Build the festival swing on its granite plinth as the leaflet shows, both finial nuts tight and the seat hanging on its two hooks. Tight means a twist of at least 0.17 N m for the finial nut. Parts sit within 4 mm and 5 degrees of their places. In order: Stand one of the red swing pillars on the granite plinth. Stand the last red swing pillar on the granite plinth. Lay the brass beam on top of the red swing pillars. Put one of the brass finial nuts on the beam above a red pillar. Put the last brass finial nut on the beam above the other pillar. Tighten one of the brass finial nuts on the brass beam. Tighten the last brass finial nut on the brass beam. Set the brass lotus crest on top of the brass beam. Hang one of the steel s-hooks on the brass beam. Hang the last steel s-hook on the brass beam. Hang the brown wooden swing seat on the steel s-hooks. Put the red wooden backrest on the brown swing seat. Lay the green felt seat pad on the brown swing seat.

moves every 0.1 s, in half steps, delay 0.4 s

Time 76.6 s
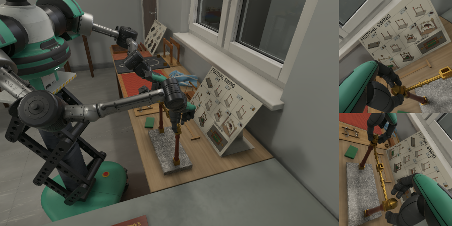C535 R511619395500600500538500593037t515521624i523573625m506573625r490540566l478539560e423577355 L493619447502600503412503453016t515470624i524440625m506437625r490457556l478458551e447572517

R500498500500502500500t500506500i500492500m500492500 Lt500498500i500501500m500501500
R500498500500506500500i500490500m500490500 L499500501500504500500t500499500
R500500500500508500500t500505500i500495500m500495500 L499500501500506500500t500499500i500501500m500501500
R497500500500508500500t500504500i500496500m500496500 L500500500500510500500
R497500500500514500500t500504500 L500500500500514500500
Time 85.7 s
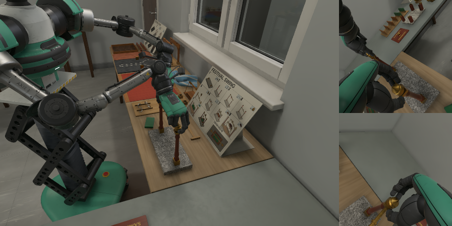C535 R511620396499600500570500428031t515524624i524570626m506569625r490542558l478540553e423585366 L493620448500600501493499600031t515476624i524430625m506430625r490458558l478460553e442561536

R500500497501410499500r500501502 L501500499500408500500r500500502l500500502
R500498497503404500500l500500502 L501500499500404500500
R503498497503402500500 L500500497500400500500
R504496496503402500500l501500501 L500500497501398499500l501500501
R503498497503404500500 L501500499503402500500
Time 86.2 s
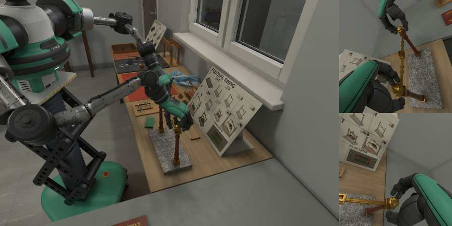C535 R510620396499600499600501509033t515523624i524571626m506571625r490539564l478540557e414583348 L492620448499600500418499558033t515477624i524429625m506429626r490459565l478460557e440561539

R503498500503408500500l501499501 L500502500503408500500
R501496501501422499500 L499502501501422501500l500501501
R500496503501442499500 L499500501503440503500e514512444
R499498501500466500500 L497500500503464503500
R499498501500486500500 L497500500503486500500
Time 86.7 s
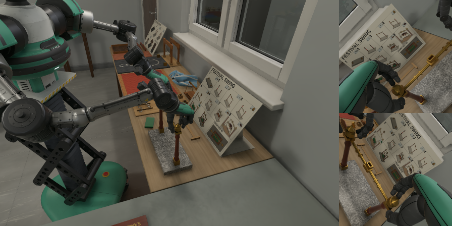C535 R511620395500600499555501583033t515523624i524571626m506571625r490540566l479540559e421576352 L493619447500600499404500472033t515477624i524429625m506429626r490459566l479460559e446569522

R499498499 L497500500
hold
hold
hold
Rt500503500i500496500m500497500 Lt500497500i500503500m500504500
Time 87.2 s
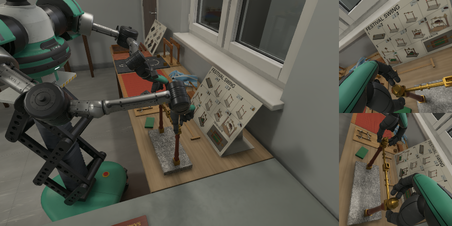C535 R511619395501600500521500598033t515523624i524571626m506571625r490540566l479539560e427573358 L493620447500600499421500438033t515477624i524429625m506429626r490459566l479461560e448571514

R500500500500502500500t500505500i500494500m500495500 L500500500500502500500t500495500i500505500m500505500
R500500500500504500500i500494500m500495500 L500498500500504500500i500505500m500505500
R500500500500508500500t499504500i500495500m500495500 L499498501500506500500t500496500i500505500m500506500
R500500500500510500500t499504500m500496500 L499500501500510500500t500496500i500504500m500504500
R499500501500514500500t500499500m500499500 L500500500500516500500t500498499i500501499m500502499
R499498501500532500500t501507498i499496498m500497498r500500499l500500499 L500500500500532500500t501491498i499504499m500503498r500500498l500499498
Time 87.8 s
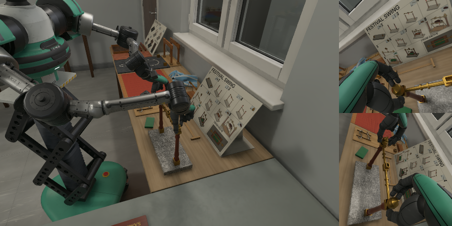C535 R511619395501600500522500598026t516526624i524567626m506567625r490540566l479539560e427573358 L493620447500600500420500439026t515474624i524433625m506433626r490459566l479461560e448571514

R500500500500550500500t502515495i498492497m499494497r500500497l500500497 L501500501500550500500t501486496i499507498m500506497r500500497l501500497
R499500499500572500500t502517495m499493497 L500498500500572500500l501499497e485476563
R497498500500588500500t502512497i499494499m500495498r500500497l501500497 L499498501499588501500t500487496i499508498m500507498r500500497l501499497
R497498503500596500500t502513497i499493499m500493498r500500497l501501497 L499498501499596501500t500486496i498508498r500500497
R498498504500598500500t502515496i499491498 L499498501500598500500t500484495i498509497m499508497l500500498
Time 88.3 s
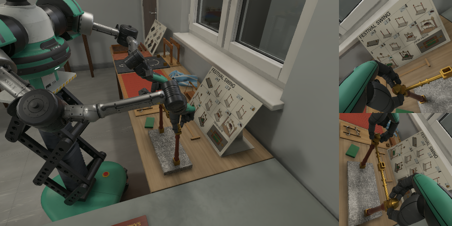C535 R511620395500600499546500589018t515530624i524562625m506563625r490540565l479539558e422577353 L493620447500600500408500461017t516469624i524436625m506438625r490459564l479461558e447569520

R500498503501598499500t502517494i499491497m500491497r500500497l500500498 L500498503499598499500t500482494i498510497r500500497l500500498e474472557
R501500501501596499500r500500497l500500498 L500498503497596500500t500483494i499509497l500500498
R500500500500590500500t502514495i498493497m500493497l500500498 L501498501499590501500m500507497r500499497l500499498e490472525
R500498500499586501500t502513496i498494498r500501498l500501498 L501498501499584501500t500484495l500499498
R500498500499584501500 L501498501499582501500
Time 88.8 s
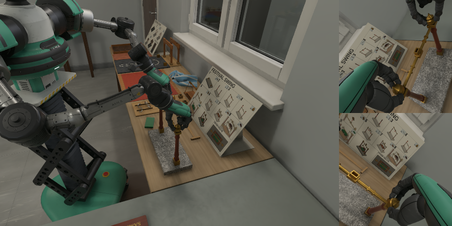C535 R510620395500600500597500523016t515531624i524561625m506563625r491540560l479540554e414582347 L493620447500600501411499545016t516469624i524437625m506439625r490460560l479460554e440562538

R500498503499582501500l500501499 L501498501499582501500m500506497r499499498l500499499
R500498503500582503500t503515496i499493498r499501499l500501499e538492568 L501498499499582501500t500485496i498508498m500506498l500499499
R500498500500588503500 L501498499499586501500r500499499
R500498500499586501500r499501499 L500498500499586501500t500486496m500505498r500499499
R499498501497570503500r500502499 L499498499499570501500t500488496i499507498
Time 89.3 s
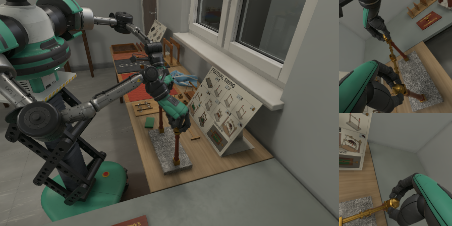C535 R511620395501600501585500447017t514530624i524562625m506563625r491541557l479541552e420585359 L493620448500600501469499595016t515469624i524437625m505439624r490459557l478459552e440559539

R497498503498548504500 L499498499500548500500t499490497i499506498m501504498e520500463
R497498503500524503500t501510497i499495498m500495498 L499500499500524500500t499492497
Rt501508498m500496499 Lm501503499
Ri499495499 L499498501t500490497
Rt501510497m500495498 Lt500485495i499507498m500506498
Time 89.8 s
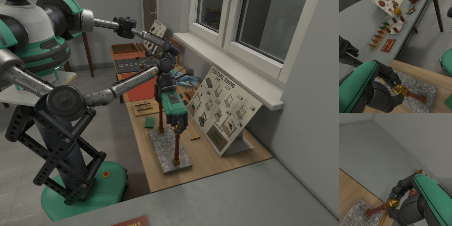C535 R511620395501600500537500407017t515531624i524562625m506563625r490542556l478541551e427582374 L493620447500600500531500595016t515469624i524437625m505438625r490457556l478458551e445562529

Lt501483494i499508497m499507497
Rt501510497 L500498500
Rt501509497 Lt501484495
Rt501508498i499496498m499496498 Lt501483494i498509497m500508497
Lt501482494i498510497
Rt501509498
Rt502511497i499494498m500495498
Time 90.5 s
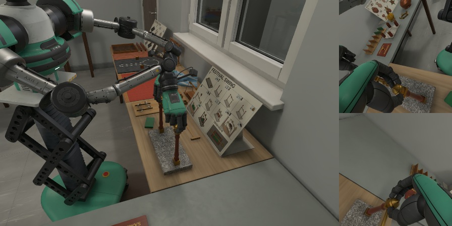C535 R511620396500600500531500405017t515530624i524562625m507563625r490543556l478541551e429581378 L493620447500600500537500593016t515469623i524437625m506438625r490457556l478458551e447562527

Lt501484495i499509498m500507498
R497496500500498500500t501505499i499498500m500498500 L500498500501498499500t500493498i499504499m500503499
R497496500500496500500t500499500i500501500m500501500 L500498500501496499500t500501500i500499500m500499500
R500498500500492500500i500501500 L499498501500492500500
R500498500500488500500t500498500i500502500m500502500 L497498500500486500500t500501500i500498500m500498500
R499498501500474500500t500498500i500502500m500502500 L497498500500474500500t500502500i500498500m500498500
R497498500500458500500t500496500i500504500m500504500 L497498500500458500500t500503500i500496500m500496500
R497500500500438500500t500495500i500505500m500505500r500498504l500500503e473510435 L499500501500438500500t500505500i500494500m500494500r500501504l500502503
R499500499501420499500r500499503l500499503 L500500500501420499500i500496500l500501503
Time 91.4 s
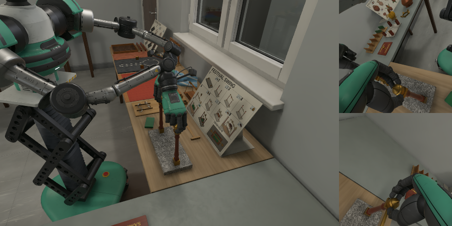C535 R511620396500600500535500406020t515529624i524563625m506565625r490543556l478541551e428582376 L493620447500600500533500594020t515471624i524435625m506437625r490457556l478458551e446562528

R499500499501414499500i499503500r500498507l501498506 L499498499500414500500r500502507l501502506
R496500498500414500500r500500504l500499503 L496498498500416500500t501502500m501498500r500501504l500501504
R499498499500416500500r500500504l500500503 L497498500500416500500l500500503
R501500499503416500500r500500502l500500502 L499500499499414499500r500500502l500500502
R501500499503414500500r500500502e477482451 L500500500499414499500r500500502
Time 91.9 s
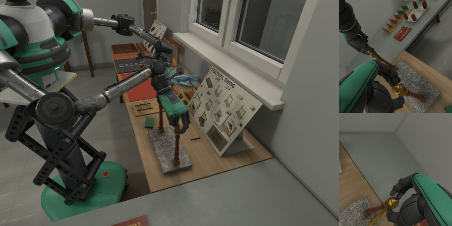C535 R511619396500600500578500438031t515524624i524569625m506570625r490542559l478541554e421585360 L493620448500600501480499598031t514476624i524429625m506430625r490458559l478459554e441559538

R500498497503408500500l500500502 L500500497500408500500r500500502
R500498497503404500500r500499501 L501500499501402501500r500500502l501500501
R502498496503402500500r500499501l501500501 L501500499503400500500
R503496497501402499500r500499501 L501500499501400499500
R503496500503404500500 L500500500501404499500l500501501e532522422
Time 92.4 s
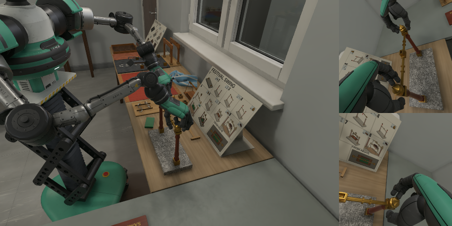C535 R510620396499600499599501512032t515523624i523570625m506571625r490541564l478540558e415581347 L493620448499600500416500555033t515477624i524429625m507429625r490459564l478460558e440560538

R503498500503410500500l500499500 L499500501501408501500
R501498501503426500500 L500500500503426503500
R501498501501446499500 L497500500503446503500
R499498501500470500500 L497500500503468500500
R497498500500488500500 L497500500503488500500
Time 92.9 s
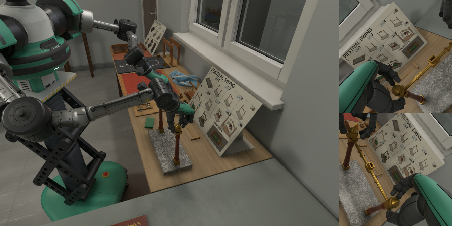C535 R511619395499600499552501585032t515523624i523570625m506571625r490540566l479540559e422576352 L493619447500600499405500469033t515477624i524429625m507429625r490460566l479461560e448567521

hold
hold
hold
hold
R501500499
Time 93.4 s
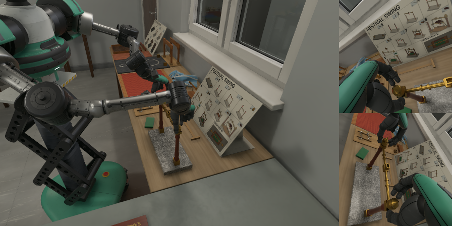C535 R511619395500600500520500598032t515523624i523570625m506571625r490540566l479539559e427572358 L493619447500600500421500438033t515477624i524429625m507429625r490460566l479461560e449569514

R501500499
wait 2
R500500500500502500500t500503500i500496500m501496500 Lt500497500i500504500m500504500
Rt500504500 L500500500500502500500m500505500
R500500500500504500500i500496500m500495500 L500500500500504500500i500504500
R500500500500508500500t500503500i500496500m500495500 L499500501500508500500t500497500i500504500m500505500
R500500500500510500500t500503500i500496500m500496500 L499500501500510500500i500504500m500504500
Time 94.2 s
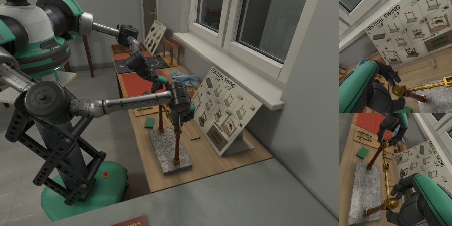C535 R511619395500600500521500598032t515523624i523570625m506571625r490540566l479539559e427572358 L493619447500600500421500439033t515477624i524429625m507429625r490460566l479461560e449569514

R499500501500514500500t500503500m500497500 L500500500500514500500t500497500e499490514
R499500501500530500500t500501500 L500500500500532500500t500497500i500502500
R499500499500550500500t501506498i500497499m500497498r500500499 L500498500500550500500
R497500500500572500500t502514496i499494498m499493497r500500497l501500498 L499500501500572500500m500502500
R499500501500590500500t503520494i499491497m499491496 L497500500499588501500t500490497i499506498m499506498r500500498l500499498e476476574
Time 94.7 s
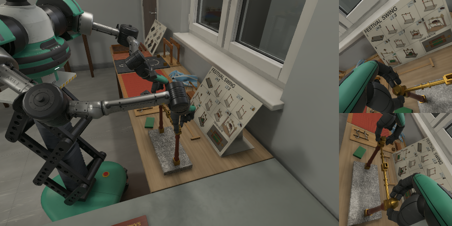C535 R511619395500600500527500596021t515528624i523564625m507564625r490540566l479539559e426573357 L493620447500600500417500444022t515473624i524436625m507437625r490460566l479461560e449568516

R497498503500596500500r500500497l501500497 L497500503499596501500t501483495i498509497m499509496r500500497l501500497
R500498503500596500500i498490497m500491497r500500497 L498498504497598500500t501481494i498509497m499510496l501499497
R500498503500598500500t503518494i498489497r500500497l501500497 L500498503497598500500t500481494i498509497m500510496r500500497l501499497e471474557
R500498503500598500500r500500497 L500498500497596500500r500500497
R500498503500592500500t503518494i499490497m500492497r500500497l500500498 L500498500497590500500l500500498e491472522
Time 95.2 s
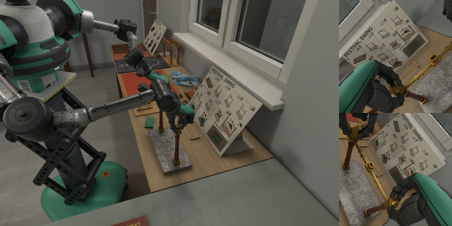C535 R511620395499600500578501563016t515531623i524563625m506561624r490540563l479539558e416579346 L493620447499600501400499501017t516470624i524438625m506438625r490460565l478461559e444563531

R501500501499586501500t503516495i499491497m500493497l500500498 L501498501497584500500t499482494r500500497l500500498
R501498501499582501500t503514495i498492497r499501498l500501498 L503498503497582500500
R500498500499582501500t502513496i498493498m500494498 L501498501499582501500t499484495i499508498r500499497l500499498
R499498501499584501500t502512497m499495498l500501499e538496568 L501498499499582501500t499485495i500507498m500509496l500499498
R499498501499588501500r500501499l500501499 L501498499499586501500m500508497
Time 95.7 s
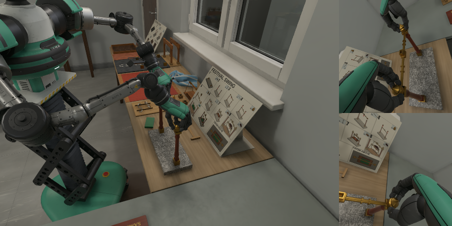C535 R511620395500600501599500489016t514531624i524562625m506561625r491540559l480539554e416582350 L492620447499600501431499572016t517470624i523439625m506439625r490460561l479460555e440558540

R500498503499586501500t503512497i499493498 L501498499499586501500t498486496i499506498r500499499l500499498
R499500501498570504500m500495498r500501499l500501499 L500498500500570500500t498488496m499507497
R499500501498548504500 L499498499500548500500t498489497i499505499r499499499e520500463
R497498500499524501500t503511497i499494498m500496498r500502499l500501499 L499498499500524500500t498492498i500503499m500506498r499499499
Rt502507498i499496498m500498499 Lt498493498i500502499m500505498
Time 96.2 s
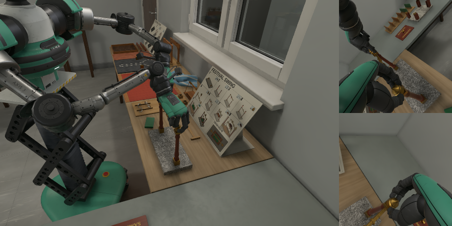C535 R511620396501600501557500418017t514530624i523562625m506561625r490541557l479540552e426583370 L493620448500600501509499600016t516470624i524439625m507438625r490459557l478459552e444560532

hold
R499500501t502508498i499495499m500497499 Lt499493498i499502500m500505498
Rt502510498i499494499m500496499 Lt499492498
Rt502513496i499492498m500495498 Lt500490497i499503499m500506497
R499498501t502512497 Lm500506498
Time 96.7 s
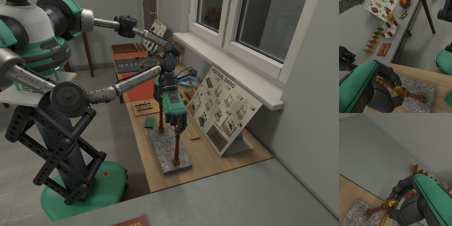C535 R511620395501600500531500405017t515530624i523563625m506562625r490543556l478542551e429581377 L493620447500600500538500593017t515471624i524439625m506438625r490457556l478458551e447561527

Rm500494498 Lt499491498m500505498
Rt502510498m500495499 Lm500506498
R499498501i499493498 Lt500489497i500504499m499507497
Rt502509498m500496499 Li500503499
Rt502508498i499495499m500497499 Lt500490497
Rt501506498i499496499 Lt500491498m500506498
R499500501500498500500t501503499i500498499m500499499 L500498500500498500500t500496499i500501500m500503499
R499500501500496500500t499500500i500500499m499500500 L500498500500496500500t500501500i500499500m500499500
R500498500501492501500t500499500i500501500m500501500 L500498500500492500500t500501500
R500498500501488501500t500498500i500501500m500502500 L500500500500486500500t500501500i500498500m500498500
R497500500500474500500t500498500i500502500m500502500 L499500501500474500500t500502500i500497500m500498500
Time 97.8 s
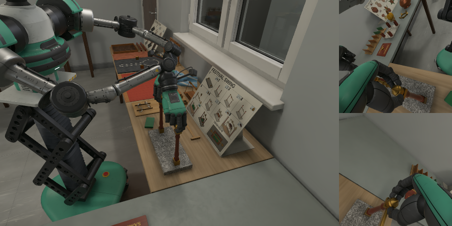C535 R511620396500600500531500405017t515530624i524563625m506561626r490543556l478542551e429581377 L493620447500600500537500593017t515471624i524439625m506438625r490457556l478458551e447561527

R497500500500458500500t500496500i500504500m500504500e482508454 L499500501500458500500t500504500i500496500m500496500
R499498499500438500500t500495500i500506500m500507500r500498504l500498504 L499500501500438500500t500505500i500494500m500494500r500500503l500502504
R499498499500422500500r500499504l500499503 L499498501500420500500t500503500i500495500r500501504l500501503
R497502500500414500500r500498507l501498506 L497498500500414500500i500496500r500502507l501502506
R499500499501416499500l501499503e463498428 L497498497499418499500r500501504
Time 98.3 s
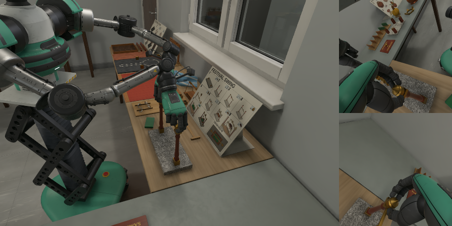C535 R511620396500600500546500411022t515527624i524566625m506564625r490543556l478542551e427582371 L493620447500600500522500598023t515473624i524436625m506435625r490457556l478458551e445560531

R500500497503418500500r500500504l500500502 L499500499499420499500r500499503l500500503
R500498497503418500500r500500502l500500502 L499500499500418500500r500500502l500500502
R499498499501414499500r500500502l500499502 L499498499500414500500r500500502
R499498499501410499500l501499503 L499498499500408500500i500500501l501501502
R500498497503406500500r500500501 L501500499500402500500r500501501
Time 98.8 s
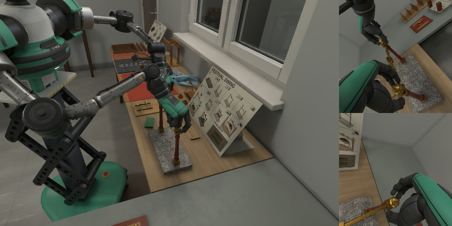C535 R510620396500600499590500457033t515523624i524571625m506570625r490540563l479539556e419583356 L493620448500600501459499591032t515477624i524430625m506430625r490459562l479461556e440556540

R503498497503402500500 L501500499501400499500r500501501
R504498496501400499500 L501500499501400499500e534524428
R504498499501404499500 L501500499503402500500
R503498500503410500500 L500500500501406501500
R501496501503424500500 L497500500501424501500e520518430
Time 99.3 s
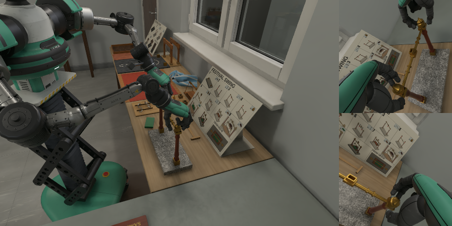C535 R510620396499600499589501545033t515523624i524571625m506571625r490540566l479539560e415579346 L492620447499600499403500523032t515477624i524429626m506430625r490459565l479461559e443561533

R499498501500444500500 L499500501504444502500
R499498501500468500500 L499500501504466502500
R500498500500486500500 L497500500501486501500
hold
hold
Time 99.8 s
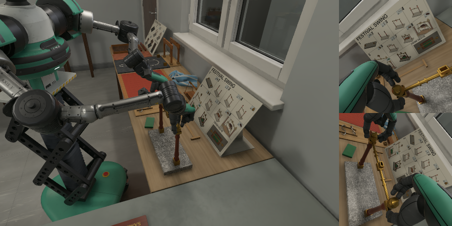C535 R511620395500600500530500595033t515523624i524571625m506571625r490540566l479539560e426573356 L493620447501600499415500447032t515477624i524430626m506430625r490460566l479461559e449566516

hold
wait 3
R501500499
hold
hold
R499498499500502500500t500501500i500499500m500499500 L500500500i500503500m500501500
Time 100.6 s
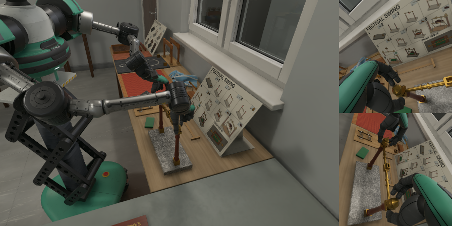C535 R511620395500600500521500598033t515523624i524571625m506571625r490540566l479539560e427572358 L493620447500600500421500438032t515477624i524430626m506430625r490460566l479461559e450567514

Rt500505500i500495500m500495500 L500500500500502500500t500496500i500507500m500505500
R499500501500504500500 L500500500500506500500
R499500501500508500500t500504500i500495500m500495500 L499500501500508500500t500496501i500505500m500505500
R500500500500510500500t500504500i500495500m500496500 L499500501500510500500t500496501m500504500
R500498500500514500500t500504500 L500498500500514500500t500496500
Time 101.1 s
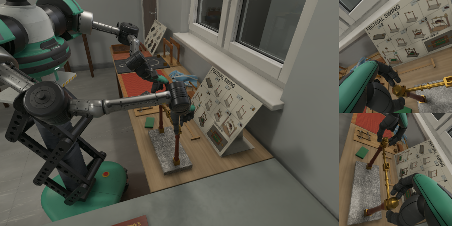C535 R511620395500600500521500598032t515523624i524571625m506570625r490540566l479539560e427572358 L493620447500600500421500439031t515477624i524431626m506430625r490460566l479461559e450567514

R500500500500532500500t500502500i499499500 L500498500500530500500t500494499i499505499m500503499
R497500500500552500500t501509498i499496499m500495498r500500499l500501498 L499500501500550500500t501489497i499508498m500505498r500500497l500499498
R497498500500572500500t503517494i498492497m500492496r500500497l500500497 L499500501500572500500t500490497l501500497e483476564
R499498501500588500500t503518494i499491497m500492496 L500498503500588500500t500491497r500500497l501500497
R497498503500596500500i499490497m500491497r500500497l501500497 L498498504499596501500t500493498r500500497l501500498
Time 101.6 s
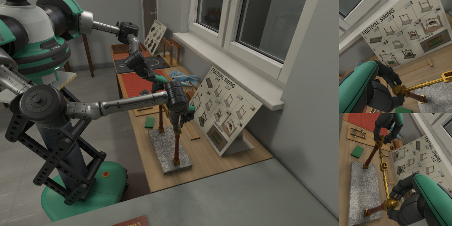C535 R511620395500600500536500593020t514529624i524564626m506564626r490540566l479539560e424574354 L493620447500600500413500451019t515471625i524437626m506437626r490460566l479461559e449566518

R497496503500596500500r500500497 L497498503499598501500t500494498m500503499l500500498
R500496503500596500500t503517495i498490497m499491497l501501498 L499500501497598500500i499505499r500500497l500500498e471474557
R501498501500598500500r499500497l500500498 L499500501497598500500t499494499r500499498l500499498
R501498501499592499500t503515496i498492498m499492497l500500498 L500498503497590500500i499504499e489470524
R500498503499584499500t503513496i499493498m500494498r500501497l500500498 L501498501497582500500m500502500
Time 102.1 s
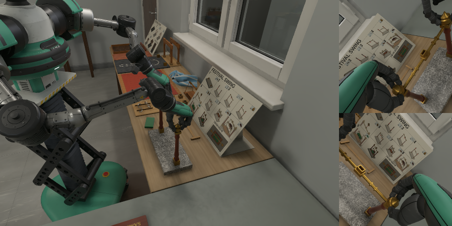C535 R510620395499600500588501548016t514531624i524563625m506562625r491540562l479539556e416578346 L493620447499600501402499519017t516471624i524439626m506438625r490460561l479461556e444561532

R500498503499578501500t503512497m500495498l500501498e531504548 L503498503499578501500t500495499m500501500r500499500
R500498500499578501500t502510497i499495498m500496498r500501498 L501500501499578501500t499496499i499503499r500499501l500500501
R500498500499580501500t502508498i499495499r499501498l500501499 L503500500499578501500r500500502
R501498501499586501500t502507498i499496499m500497499l500501499 L501500499499584501500t499497499l500500502
R500498503500588503500t502509498i499495499r500501499 L500500500499586501500i500503499r500501502
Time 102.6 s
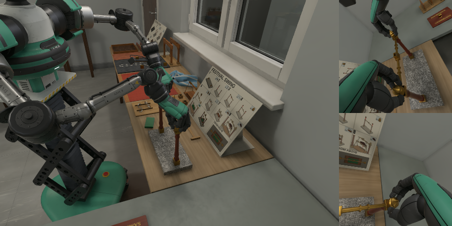C535 R510620396500600501592500462016t514531624i524563625m506562625r490541558l479540552e419582354 L493620448500600501454499589018t515472625i524439626m506438625r490459559l479460554e440554540

R499498501498572504500r500502499 L500500500499574501500r500500502l501501502
R499498501497552503500t502509498l500501500 L500500500500554500500m500501500r500500502e520504457
R499498501499528501500t502508498 L499498499500528500500t499496499
Rt502507498 Lt499495499
R497498500499502501500t502506499i500496499r500500501 Lr500500499
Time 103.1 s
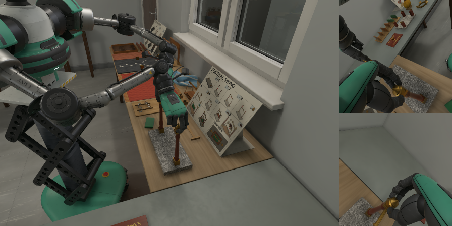C535 R511620396500600501543501410017t514530624i524563626m506562625r490542556l478541551e427581373 L493620448500600500526500597018t515472625i524439626m506438625r490459562l479460556e446560530

Rm500497499r500499501l501499501 Ll500499499
Rr500499501
Rt501505498i499497499m500498499r500499501l501499501 Lt500496499
Rt501504499r500499502l500500501
R499498501t501503499i499498499m500499499r500499502l500499502 Lt500497499l500500501
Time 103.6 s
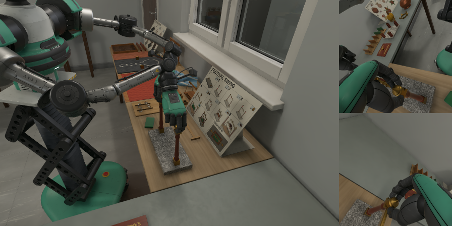C535 R511620396500600500531500405018t515530624i524563626m506562625r490543556l478542551e429580377 L493620448500600500537500593018t515472625i524439626m506438626r490459563l479461557e447560527

Rt502506499i499496499m500498499r500500502 Lr500500501
Rt502510497i499494498m500495498r500501500l501500500
Rt502513496i499493498m500494498r500501499 Lt500494499m500502499
Rr500501498l500501498 Lr500500499l500500499
Ri499492498m500494498r500501498 Lr500500498
R499496501501498499500t501506499i499496499m500497499r500500499 Lt500497500i500501500m500501500r500500499
R499496501501496499500t500499500i499500500m499500500r500500501l500500501 L500500500500496500500t500501500i500501500m500500501r500500501l500500501
R499498499500492500500t500499500i500501500m500501500 L499500501501492499500t500501500i500499500m500499500
R499498499500488500500t500499500i500502500m500502500r500500501 L497500500501488499500t500502500i500498500m500498500
R500498500500478500500t500499500i500502500m500503500 L497500500500478500500t500502500i500497500m500497500
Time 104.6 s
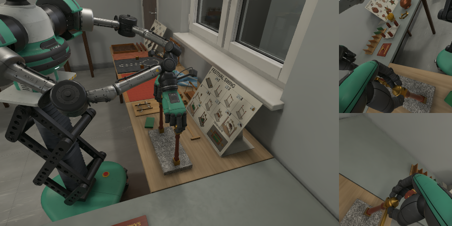C535 R511620396500600500531500405017t515531624i524563625m506562625r490543557l478541552e429580377 L493620448500600500537500593018t515472625i524439626m506438625r490459562l478460556e447560527

R500498500500462500500t500498500i500503500m500503500e488506457 L499500501499462501500t500503500i500497500m500497500
R499498499501442501500t500494500i500505500m500506500r500500502l500500502 L500500503500442500500t500505500i500492500m500493500r500500501l501500501
R499498499501424501500t500495500l501498503 L499498501501424499500t500503500r500500502e477474549
R499498499500416500500m501504500r500497504l501498503 L497496497500416500500t500501500i499495500l500500501
R496500498501418499500r500498504l500500503 L497496497499418499500r500500502l500501501
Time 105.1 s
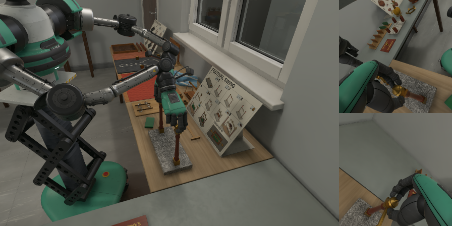C535 R511619396500600500548500412023t514528624i524567626m506565625r490543558l478541553e427581371 L493620448500600500519500598024t515475625i524436626m506435626r490459563l478460557e445559531

R497500500503420500500r499500503l500500503 L496500498499422499500r500501501
R501500499500420500500r500500502l500500502e471488445 L499498499500420500500
R501500499501420499500r500500502 L500500500500418500500l500500501e500514497
R500500497503416500500l501500501 L501498499500414500500
R499498499503408500500r500500502 L501500499500406500500
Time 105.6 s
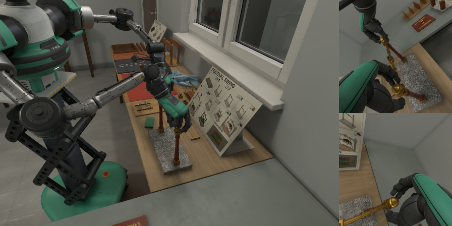C535 R510619396499600500594501467032t514523624i524571626m507571625r490541563l478540557e419582353 L492620448500600501450499586033t515478625i524429626m506429626r490459566l479461559e441553540

R500496497503402500500l500500501 L501498499501402499500
R502498496503402500500 L501500499501400499500e533520435
R503498497503402500500 L501500499501400499500
R504498499501406499500 L500500500503404500500
R504500502501418499500 L497502500503416503500e525520423
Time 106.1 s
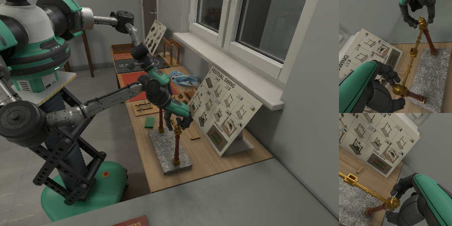C535 R510619396499600499588501547033t514523624i524571626m507571625r490541566l479540559e415578345 L492620448499600499402500522033t515477625i523429626m506429626r490460566l478461560e443559535

R501498501503436500500 L497500500501436501500
R499498501501458501500 L499500501503458500500
R499498501500480500500 L499500501501478501500
hold
L497498500501500501500
